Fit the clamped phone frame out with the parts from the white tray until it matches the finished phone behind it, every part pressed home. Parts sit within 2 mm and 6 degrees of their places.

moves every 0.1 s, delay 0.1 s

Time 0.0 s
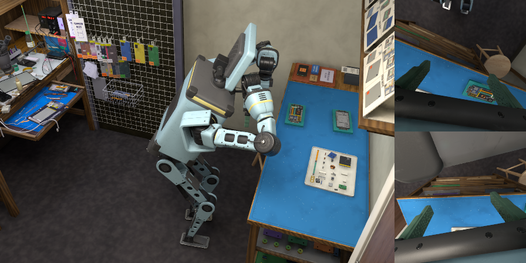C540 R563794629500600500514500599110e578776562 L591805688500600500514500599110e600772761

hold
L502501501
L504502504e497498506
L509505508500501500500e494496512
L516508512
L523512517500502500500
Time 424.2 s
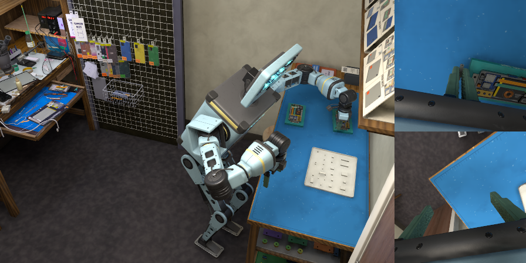C540 R586817551500600500561500579110e524782510 L705853684500600500523500597007e658800744

L520501541
L516507532
L511513520
L505512510
L502508503
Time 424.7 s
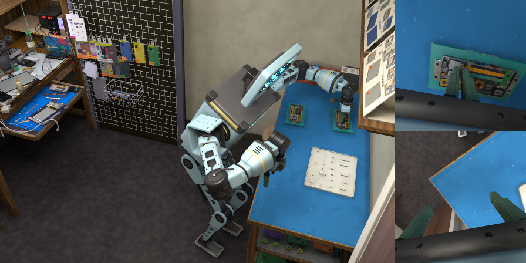C540 R586817551500600500561500579110e524782510 L714856702500600500523500597007e653798750

L501504499
L500503499
hold
hold
hold
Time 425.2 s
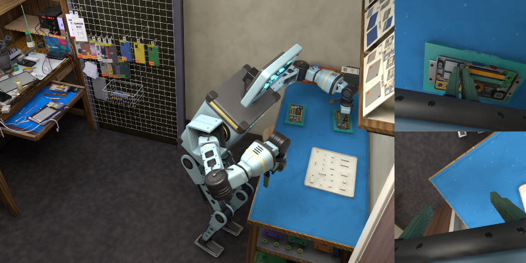C540 R586817551500600500561500579110e524782510 L714858703500600500523500597007e653798750

hold
L501501500
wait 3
L500500500500499500515
L500500500500499500506
hold
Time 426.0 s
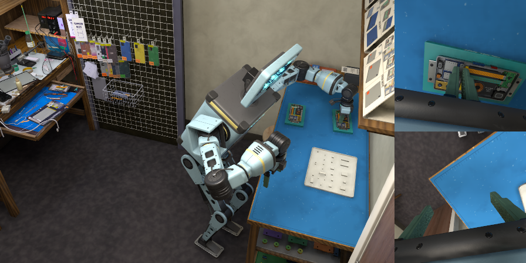C540 R586817551500600500561500579110e524782510 L715858703500600500523500597009e654798750

hold
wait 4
L500499500
L500497500
L500496499500500500487
hold
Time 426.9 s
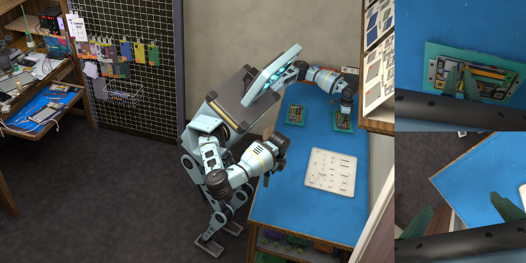C540 R586817551500600500561500579110e524782510 L715858703500600500522500597013e654798750

hold
hold
L500501500
L500503500
L500503500
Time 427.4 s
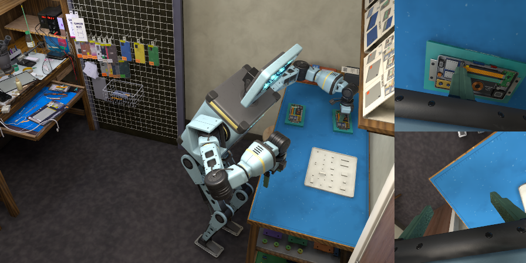C540 R586817551500600500561500579110e524782510 L715857703500600500522500597000e654798750

L500502500
L500502500
hold
L500501500
L500502500
hold
L500503500
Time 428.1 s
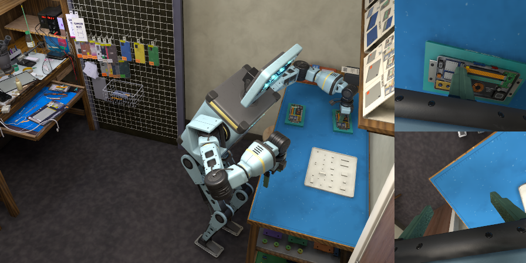C540 R586817551500600500561500579110e524782510 L715858703500600500522500597000e654799749

hold
L501504500
L501505500
hold
L501506500
L501501500
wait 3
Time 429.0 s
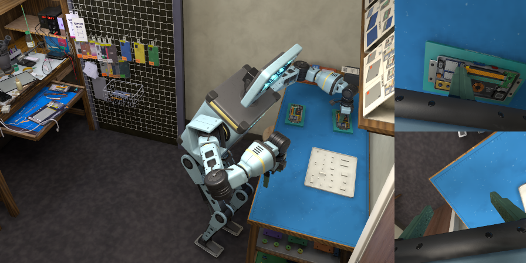C540 R586817551500600500561500579110e524782510 L715858703500600500522500597000e654799749

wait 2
L500496501
L500491500
L498483496
L494478490500501500517
L487482476
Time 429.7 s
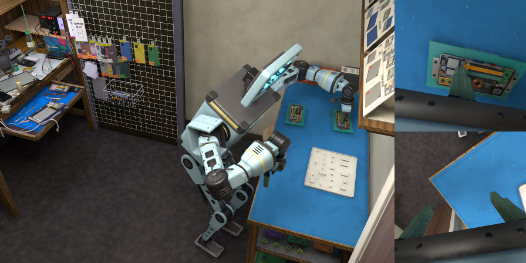C540 R586817551500600500561500579110e524782510 L714853702500600500522500597000e654798749

L481491462500502500500
L477497456500502500500
L476499457500502500500
L476499456500502500500
L476499456500502500500
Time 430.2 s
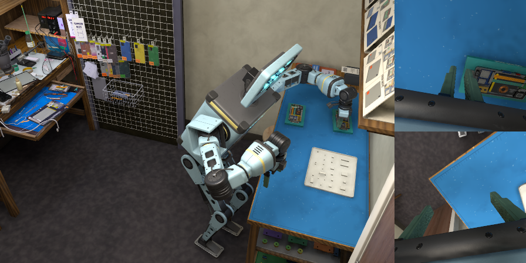C540 R586817551500600500561500579110e524782510 L703849681501600500526500597017e658800745

L477499455499502500500e515507476
L477498456499502500500
L476497456500502500500
L475498457500502501500
L476497456500502501500
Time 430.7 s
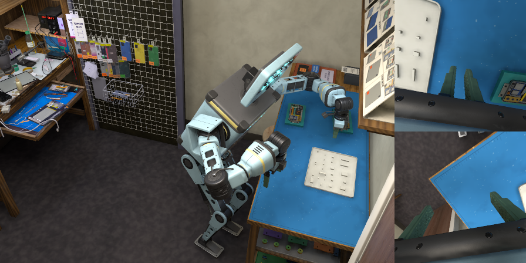C540 R586817551500600500561500579110e524781510 L691848657501600500529500596017e666805731

L478498455500502500500e514507462
L478498455500502500500
L477499456500502500500
L478499456499502500500e508504458
L478500455499502500500e507495458
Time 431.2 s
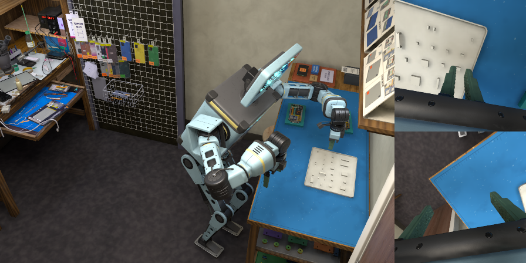C540 R586817551500600500561500579110e524782510 L679847633501600500533500595017e673810710

L478502456500502500500
L477506457500502500500
L479512457e499506458
L482516460
L487520469
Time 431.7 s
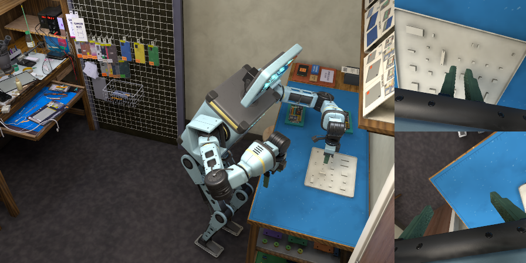C540 R586817551500600500561500579110e524782510 L668851609501600500535500594017e675810687

L493522480
L497519491
L499512497
L500506500
hold
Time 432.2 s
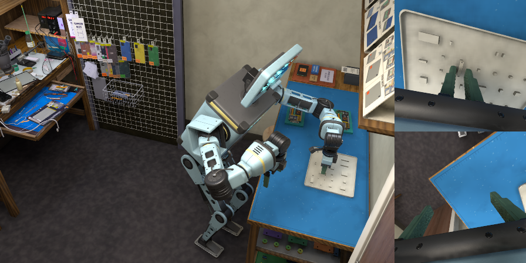C540 R586817551500600500561500579110e524782510 L665860602500600500535500594017e673815678

hold
hold
L499502500
L499503500
L499503500
L500502500
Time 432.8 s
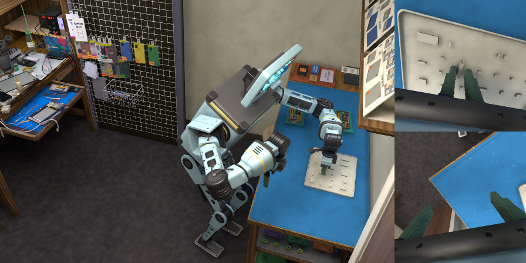C540 R586817551500600500561500579110e524782510 L665861602501600500535500594017e673816678

L500502500
hold
L499501500
hold
hold
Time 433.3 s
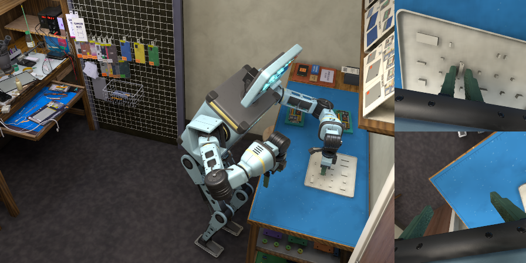C540 R586817551500600500561500579110e524782510 L664861602501600500535500594017e673816678

hold
L500501500
hold
L500501500
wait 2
L500500500500500500497
L500500500500500500508
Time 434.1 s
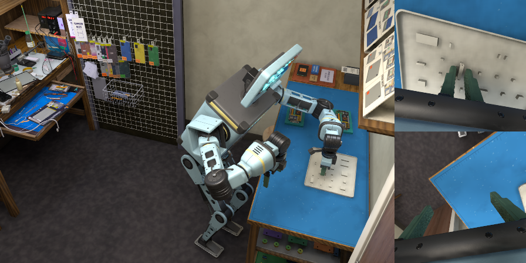C540 R586817551500600500561500579110e524782510 L664862602501600500535500594017e673816678

L500500500500500500497
hold
hold
L500500501500500500508
L500500501500500500497
L500500500500500500497
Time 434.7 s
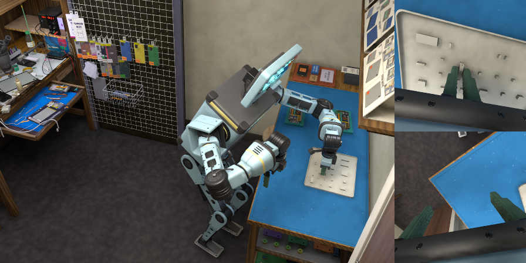C540 R586817551500600500561500579110e524782510 L664862602501600500535500594012e673816678

L500500500500500500497
hold
hold
hold
L500500500500500500508
hold
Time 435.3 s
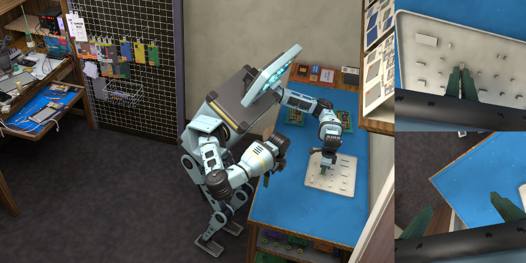C540 R586817551500600500561500579110e524782510 L664862602501600500535500594006e673816678

hold
L500500500500500500508
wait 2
L500496499
L501491499
L501483501
L503477507
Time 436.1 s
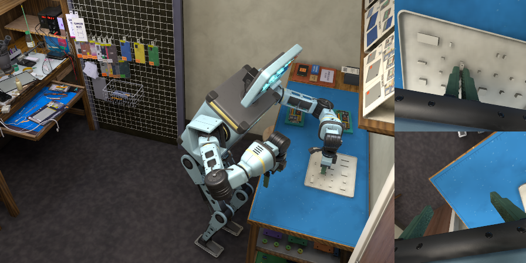C540 R586817551500600500561500579110e524782510 L665860602501600500535500594007e673815678

L509480522e505487521
L514489536
L519495544500499501500
L520499546501498501500
L521499544501498500500
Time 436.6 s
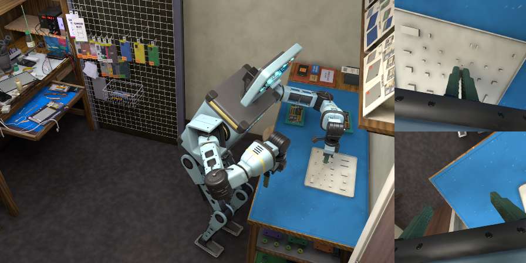C540 R586817551500600500561500579110e523782510 L670852616500600499535501594007e675811692

L521500542501498500500
L522499542500498500500
L522500544500498500500
L522501545
L521502546501498500500e488489541
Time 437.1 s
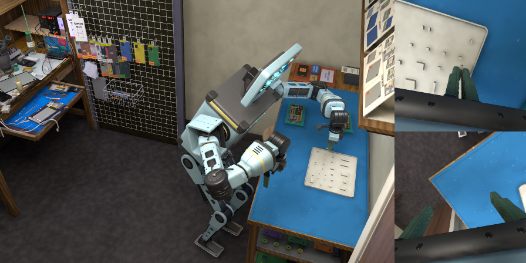C540 R586817551500600500561500579110e523782510 L681852639500600500531500595007e672809715

L521502545
L522501545500498500500
L522501544500498500500
L522501545500498500500
L522500546
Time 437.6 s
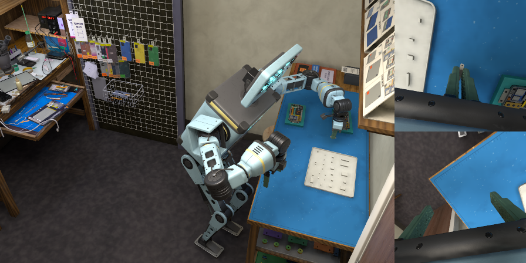C540 R586817551500600500561500579110e524782510 L693853664500600500528500596007e664804735

L523500548501498500500
L523500547
L523500546500498500500
L522499545500498500500
L521498545500498500500
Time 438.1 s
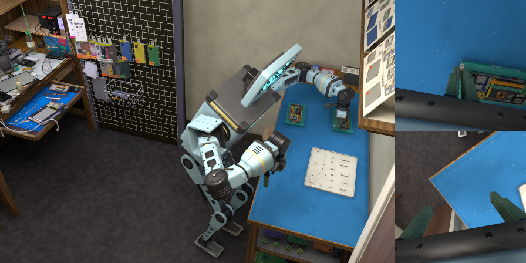C540 R586817551500600500561500579110e524782510 L705853689500600500525500597007e655799748

L521498545
L522498544500499499500
L520499542
L517500540501499500500
L513506533
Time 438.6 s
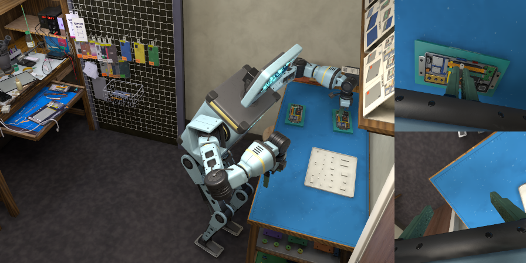C540 R586817551500600500561500579110e524782510 L716852713500600500523500597007e650795753

L509512523
L505513513
L502509505
L500505501
L500504500
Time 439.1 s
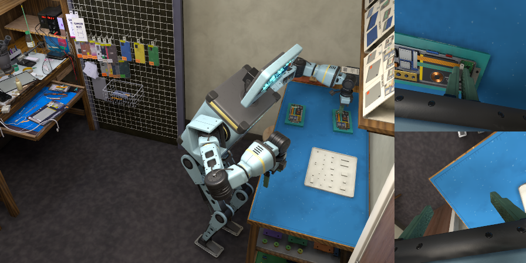C540 R586817551500600500561500579110e524782510 L720856724500600500523500597007e649795754

hold
hold
hold
L499501500
L499502500
L499502501
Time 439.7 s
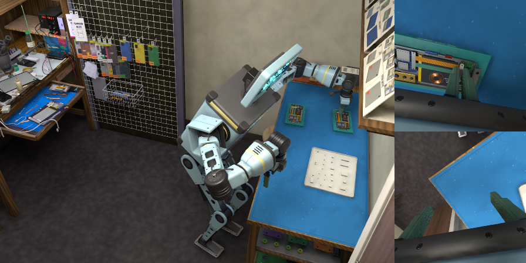C540 R586817551500600500561500579110e524782510 L720858724500600500523500597007e649796754

hold
L500501500
hold
hold
hold
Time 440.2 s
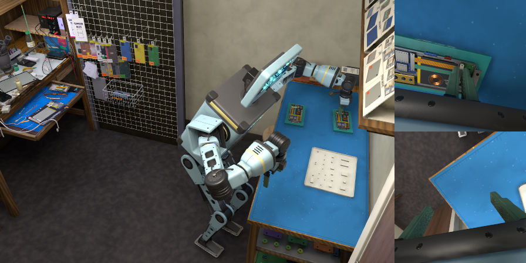C540 R586817551500600500561500579110e524782510 L719858724500600500523500597007e649795754

hold
L500500501
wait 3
L500500500500500500514
L500500500500500500506
hold
hold
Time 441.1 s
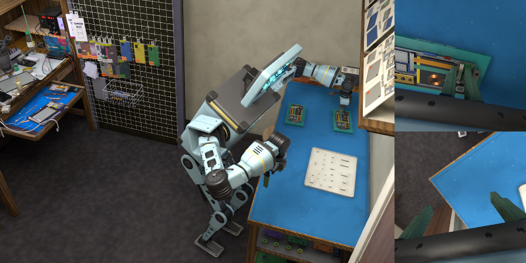C540 R586817551500600500561500579110e524782510 L719858724500600500523500597012e649795754

hold
hold
L500499500
L500497500
L501497500500500500487
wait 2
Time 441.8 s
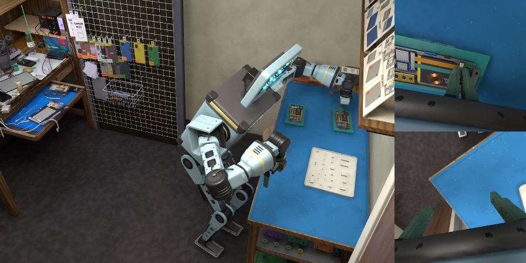C540 R586817551500600500561500579110e524782510 L720857724500600500523500597000e649795754

hold
hold
L500502500
hold
L500502500
hold
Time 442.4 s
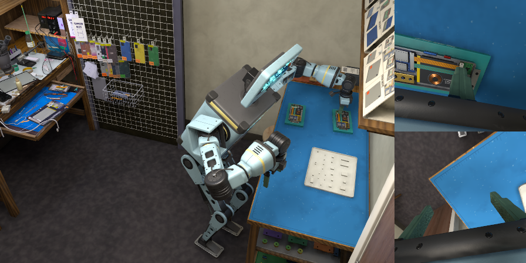C540 R586817551500600500561500579110e524782510 L720858724500600500523500597000e649796754

L500501500
L500501500
L500502500
L500503500
L500504500
hold
L500505500
L500506499
L501501500
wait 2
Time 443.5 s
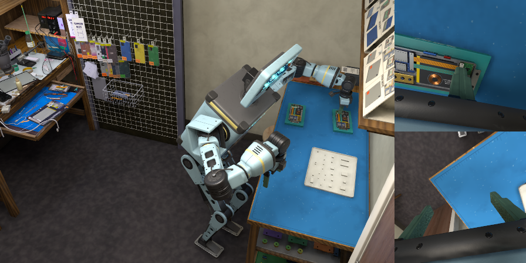C540 R586817551500600500561500579110e524782510 L720858724500600500523500597000e649796754

L500501500
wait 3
L500500500
L501498500
L502498499
L503498497
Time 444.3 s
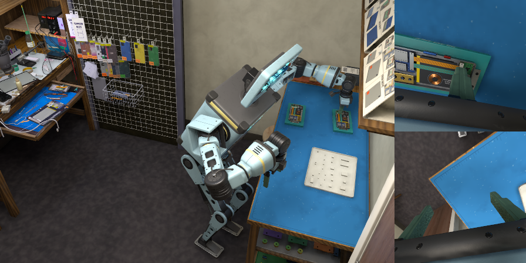C540 R586817551500600500561500579110e524782510 L720858724500600500523500597000e649796754

L504499496
L504499496
L504500496
L504500496
L503500496
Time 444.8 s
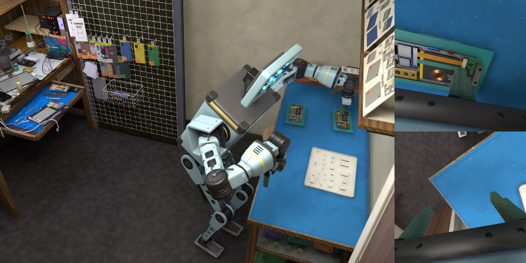C540 R586817551500600500561500579110e524782510 L722857722500600500523500597000e651797752

L503500496
L504500496
L504500496
L504500495499500500500
L504500495
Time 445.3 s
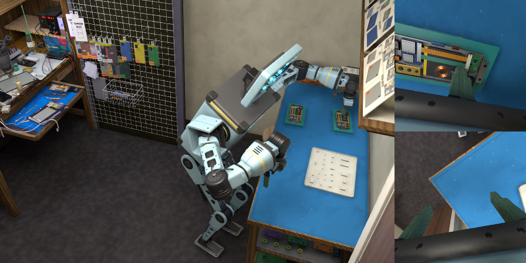C540 R586817551500600500561500579110e524782510 L724857720500600500523500597000e653798750

L504500496
L504500497
L503501497
L501503499
L500503500
